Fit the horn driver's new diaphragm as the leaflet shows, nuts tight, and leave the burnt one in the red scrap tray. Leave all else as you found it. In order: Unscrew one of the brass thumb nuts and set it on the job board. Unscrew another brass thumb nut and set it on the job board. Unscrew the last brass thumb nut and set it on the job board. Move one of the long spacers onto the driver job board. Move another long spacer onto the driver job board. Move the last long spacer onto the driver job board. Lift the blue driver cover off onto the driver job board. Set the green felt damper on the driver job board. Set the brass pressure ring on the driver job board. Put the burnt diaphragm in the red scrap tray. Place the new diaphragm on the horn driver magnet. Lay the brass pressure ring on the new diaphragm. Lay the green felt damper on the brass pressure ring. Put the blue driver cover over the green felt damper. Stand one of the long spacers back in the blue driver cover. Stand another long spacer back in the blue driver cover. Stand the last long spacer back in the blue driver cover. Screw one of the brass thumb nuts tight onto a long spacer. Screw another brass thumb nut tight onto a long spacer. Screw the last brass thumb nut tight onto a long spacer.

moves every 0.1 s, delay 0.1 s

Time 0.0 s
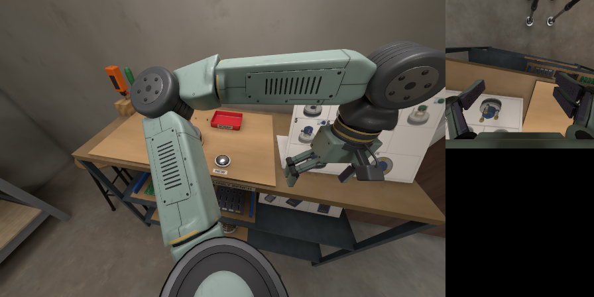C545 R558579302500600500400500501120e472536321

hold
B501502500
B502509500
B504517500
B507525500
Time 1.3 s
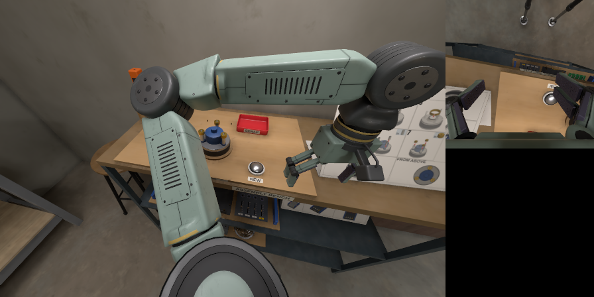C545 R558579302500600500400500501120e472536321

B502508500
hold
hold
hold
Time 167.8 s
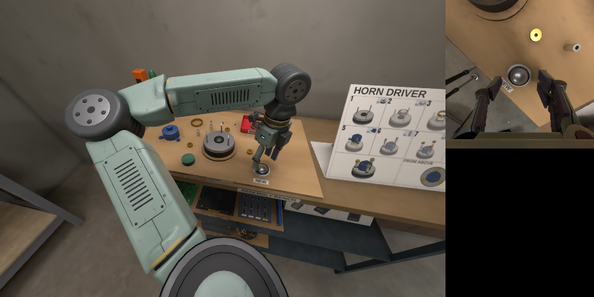C545 R535593329499600501577500564069e447541309

hold
hold
hold
R501508500
R501516500
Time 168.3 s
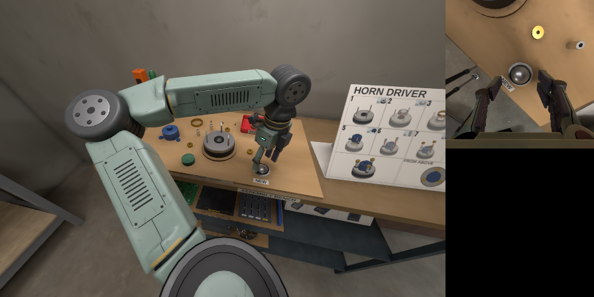C545 R535594329500600500577500564069e448542309

R501518500
R500516500
R500510500
R500507500500500499500
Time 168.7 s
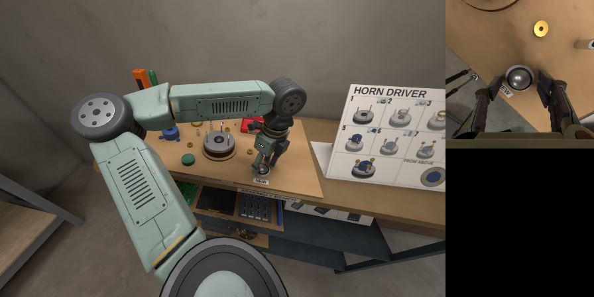C545 R535601329499600500577501564069e447544310

hold
hold
hold
R500500500500500500484
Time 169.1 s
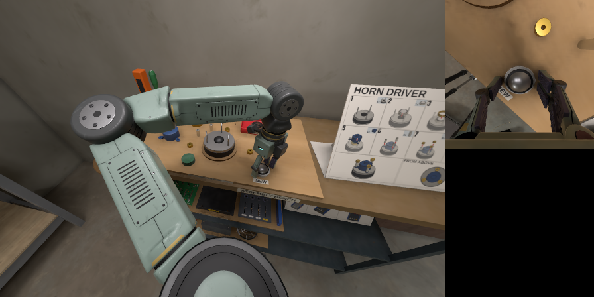C545 R535602329500600500577500564069e447545310

hold
hold
hold
hold
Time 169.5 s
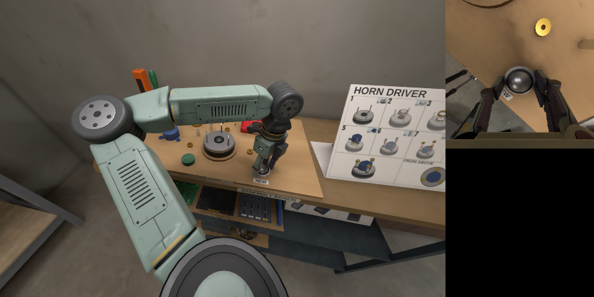C545 R535602329500600500577500564057e447545310

hold
R500500500500500500494
hold
hold
hold
